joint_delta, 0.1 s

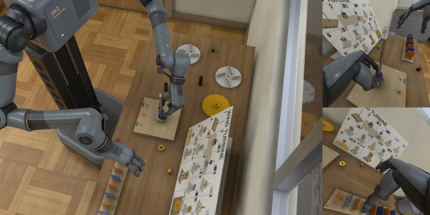R joints -1 42 -16 118 27 -63 22, 532 -278 157, 3 0 -100, 98 18 3, 96, tips 17 -13 122, 29 106 123, 6 107 125, -18 107 121. L joints 24 35 -47 97 63 -48 25, 508 6 86, -37 -46 -81, -86 49 12, 7, tips 18 -29 122, 25 -61 124, 6 -45 63, -14 -43 57. Torso joints 756. Base. Camera 904 -566 1337, -29 40 -87, 84 55 -2

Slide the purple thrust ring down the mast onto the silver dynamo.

Rt500500500i500500500m500500500r500500500 L497488492471500517481493t503485496i499516494m500500500r500500500 B500500500
